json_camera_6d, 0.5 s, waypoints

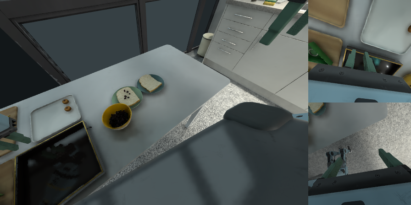R 318 -171 254, 0 58 81, 89 -37 26, 110. L -464 142 355, 0 58 81, 74 -55 39, 24. Base. Camera 439, 0 -58 -81
{"right": {"position": [0.318, -0.171, 0.254], "rotation": [-0.454, -0.725, 0.518, 0.891, -0.370, 0.263], "gripper": 0.110}, "left": {"position": [-0.464, 0.142, 0.355], "rotation": [-0.675, -0.598, 0.433, 0.738, -0.548, 0.394], "gripper": 0.024}, "base": [0.000, 0.000, 0.000]}

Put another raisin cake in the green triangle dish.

{"right": {"position": [0.318, -0.171, 0.254], "rotation": [-0.454, -0.725, 0.518, 0.891, -0.369, 0.264], "gripper": 0.110}, "left": {"position": [-0.422, 0.008, 0.467], "rotation": [-0.702, -0.577, 0.417, 0.712, -0.573, 0.406], "gripper": 0.024}, "base": [0.000, 0.000, 0.000]}
